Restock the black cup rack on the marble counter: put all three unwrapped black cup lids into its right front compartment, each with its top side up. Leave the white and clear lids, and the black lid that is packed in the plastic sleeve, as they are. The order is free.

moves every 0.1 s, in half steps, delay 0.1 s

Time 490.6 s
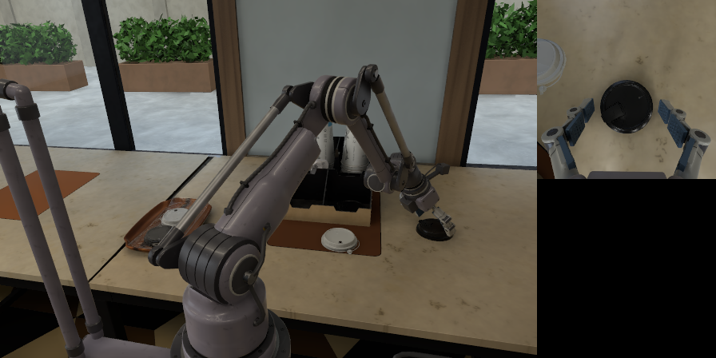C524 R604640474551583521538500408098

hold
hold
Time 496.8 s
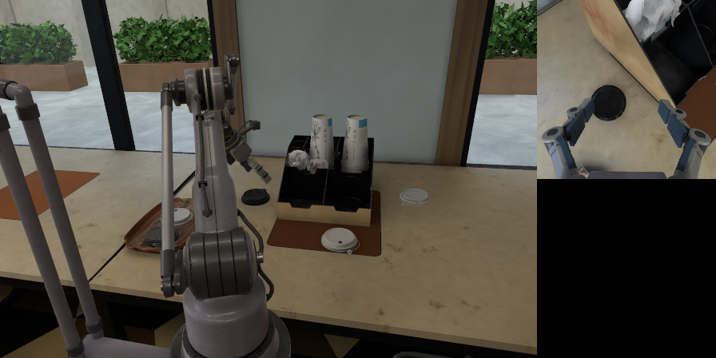C524 R484622525547583529553500415098

R480534527
R495520513500498500500
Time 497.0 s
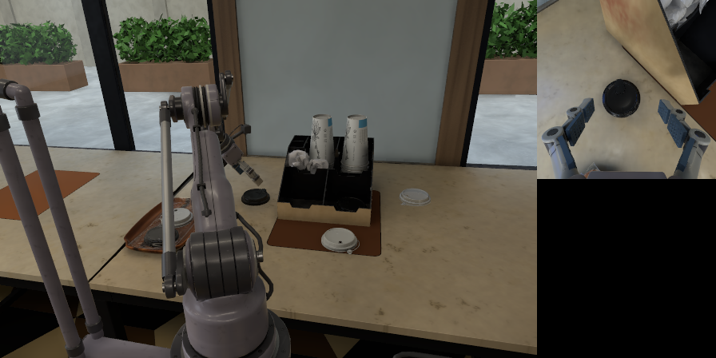C524 R480626529547583530554500416098

hold
hold
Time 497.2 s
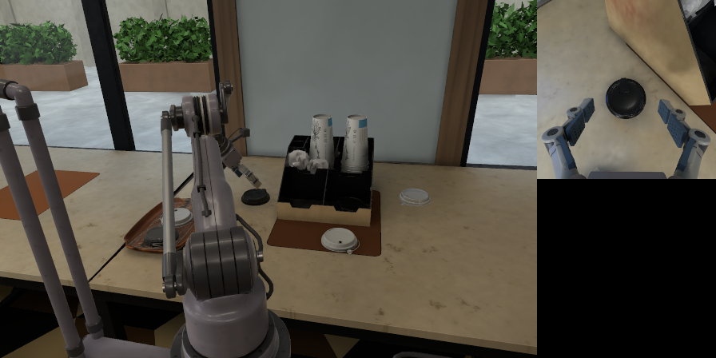C524 R479627530547583530554500416098

hold
R508518504
